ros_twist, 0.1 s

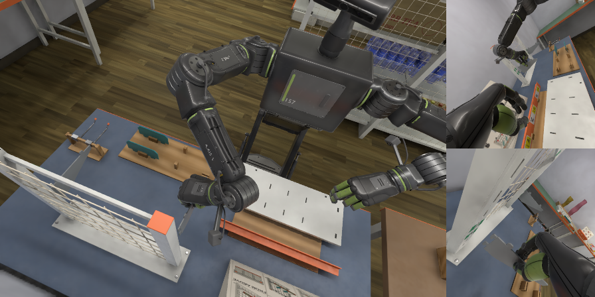R 518 -213 977, -13 -4 -99, 4 -100 4, 0, tips 16 39 124, 25 52 126, 9 51 126, -10 43 56, -22 42 51. L 361 169 1041, 15 -23 -96, -52 81 -28, 11, tips 15 -34 124, 24 -59 125, 6 -60 125, -10 -40 66, -22 -39 59. Base. Camera 740 -114 1632, -55 -11 -83, -35 93 11

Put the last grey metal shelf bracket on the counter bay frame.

right_twist: {linear: {x: 0.072, y: -0.007, z: -0.006}, angular: {x: -0.06, y: -0.06, z: 0.09}}
right_gripper: {position: 0.000}
right_thumb: {thumb_x: 0.000, thumb_y: 0.000, thumb_z: 0.000}
right_index: {index_x: 0.000, index_y: 0.000, index_z: 0.000}
right_middle: {middle_x: 0.000, middle_y: 0.000, middle_z: 0.000}
right_ring: {ring_x: 0.000, ring_y: 0.000, ring_z: 0.000}
right_little: {little_x: 0.000, little_y: 0.000, little_z: 0.000}
left_twist: {linear: {x: 0.000, y: 0.000, z: 0.000}, angular: {x: 0.00, y: 0.00, z: 0.00}}
left_gripper: {position: 0.011}
left_thumb: {thumb_x: 0.000, thumb_y: 0.000, thumb_z: 0.000}
left_index: {index_x: 0.000, index_y: 0.000, index_z: 0.000}
left_middle: {middle_x: 0.000, middle_y: 0.000, middle_z: 0.000}
left_ring: {ring_x: 0.000, ring_y: 0.000, ring_z: 0.000}
left_little: {little_x: 0.000, little_y: 0.000, little_z: 0.000}
cmd_vel: {linear: {x: 0.000, y: 0.000}, angular: {z: 0.00}}
